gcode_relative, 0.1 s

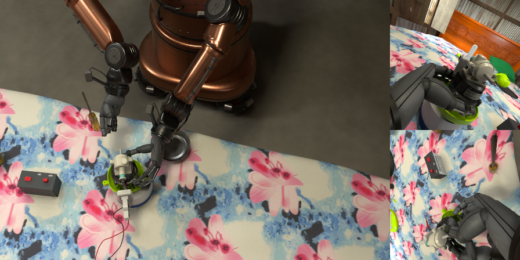R 709 -89 180, 95 27 -15, -3 -40 -91, 4, tips 15 27 90, 15 52 92, 5 37 63, -9 34 56. L 761 -12 117, 64 -74 -20, -75 -66 0, 76, tips 13 5 104, 17 -83 105, 4 -84 105, -10 -84 102. Camera 1172 264 1273, -44 -11 -89, -25 97 1

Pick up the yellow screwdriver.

T2 G91 G1 X-0.2 Y0.7 Z0.9 A0.0 B0.0 C0.0 S75.2
